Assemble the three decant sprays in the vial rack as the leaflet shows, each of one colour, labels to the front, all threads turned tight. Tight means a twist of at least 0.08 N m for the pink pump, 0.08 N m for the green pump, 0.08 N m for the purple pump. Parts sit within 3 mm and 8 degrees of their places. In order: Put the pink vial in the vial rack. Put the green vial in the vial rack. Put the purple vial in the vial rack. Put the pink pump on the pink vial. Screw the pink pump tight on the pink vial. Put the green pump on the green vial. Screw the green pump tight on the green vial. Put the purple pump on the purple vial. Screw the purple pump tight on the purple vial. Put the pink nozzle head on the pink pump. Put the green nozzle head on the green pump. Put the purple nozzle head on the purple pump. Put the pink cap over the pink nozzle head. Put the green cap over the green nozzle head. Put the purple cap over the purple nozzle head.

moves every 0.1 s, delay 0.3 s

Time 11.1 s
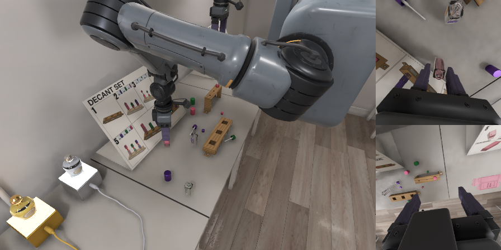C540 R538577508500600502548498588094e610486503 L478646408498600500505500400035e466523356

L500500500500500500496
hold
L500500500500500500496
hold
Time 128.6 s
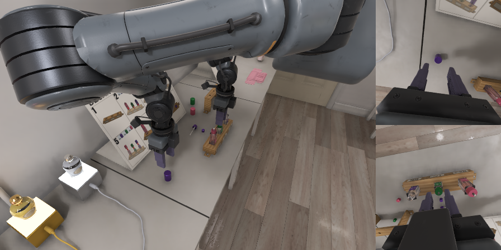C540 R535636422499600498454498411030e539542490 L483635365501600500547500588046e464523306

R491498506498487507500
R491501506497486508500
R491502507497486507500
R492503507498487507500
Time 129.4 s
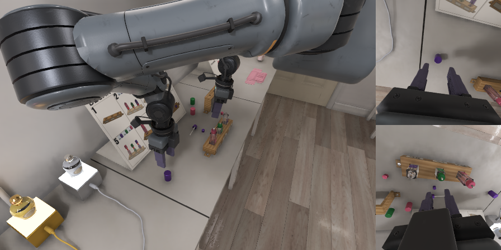C540 R528632427483598488490486401030e549538503 L483635365501600500547500588046e464523306

R493503506497487507500
R493503506497487507500
R493504506497487508500e520497512
R493503506497487508500e519496511
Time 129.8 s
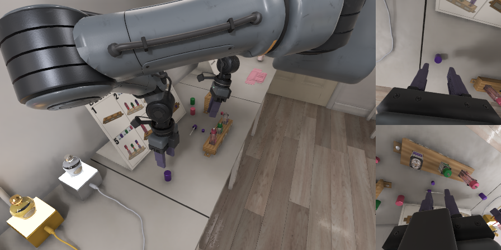C540 R525633429476595480511482402030e559538510 L483635366501600500547500588046e464523306

R493502506497486507500
R493503505497486507500
R494503505497487507500
R495503505497487507500
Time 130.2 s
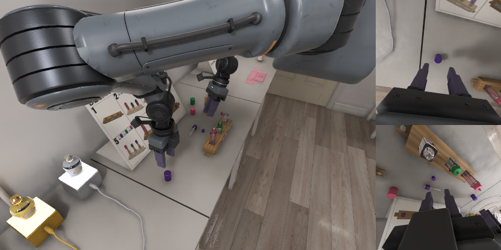C540 R522635432470591471533481407030e567537515 L483635365501600500547500588046e464523306

R494503506497487508500
R494503506497487508500
R494503506498487507500
R493503507498487507500
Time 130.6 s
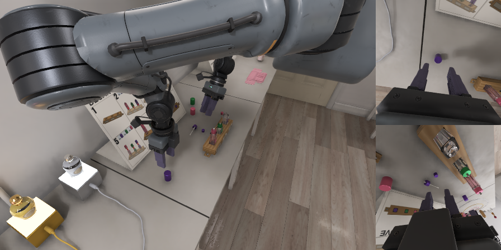C540 R519636434468586461553482417030e574536518 L483635365501600500547500588046e464523306

R493502507497487507500
R494502506497487507500
R494503506497487507500
R494505506497486507500
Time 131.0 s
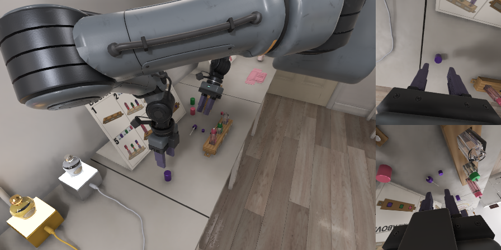C540 R516637437468581451570486430030e577536519 L483635365501600500547500588046e464523306

R494507505497487507500
R494510503498487507500
R494513502498488506500
R493517498498492504500
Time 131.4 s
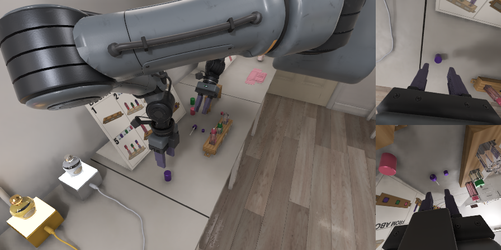C540 R514639440470575441585492447030e577536519 L483635366501600500547500588046e464523306

R495520494499496502500
R497519492
R498516494
R498511497
